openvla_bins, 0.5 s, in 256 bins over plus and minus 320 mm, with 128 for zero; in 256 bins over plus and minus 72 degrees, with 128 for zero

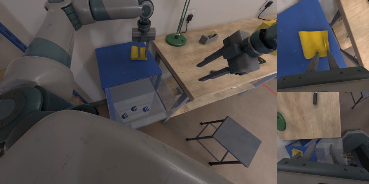R 291 -92 437, -23 22 95, -1 97 -23, 60. L 30 -252 652, 0 51 86, 100 -1 0, 34. Camera 673, 0 -51 -86

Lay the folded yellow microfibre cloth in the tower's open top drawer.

128 128 128 128 128 128 120 108 110 115 164 135 118 119
